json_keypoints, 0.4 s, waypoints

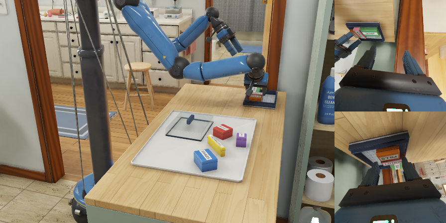R 636 -301 66, 25 59 -76, -92 39 0, 59. L 605 -39 187, 51 -39 -77, 60 80 0, 70. Base. Camera 154 -1770 611, 5 92 -39, 100 -6 -2
{"right": {"points": [606.4, -372.8, 158.1, 672.6, -316.7, 66.4, 600.1, -286.2, 66.4]}, "left": {"points": [543.5, 6.9, 278.9, 632.1, -3.5, 186.9, 578.1, -75.4, 187.0]}, "base": [0.0, 0.0, 0.000]}

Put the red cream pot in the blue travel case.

{"right": {"points": [570.3, -397.9, 190.0, 646.7, -354.6, 98.2, 575.7, -310.3, 98.1]}, "left": {"points": [543.3, 7.0, 278.9, 632.0, -3.4, 187.0, 578.0, -75.4, 187.1]}, "base": [0.0, 0.1, 0.000]}
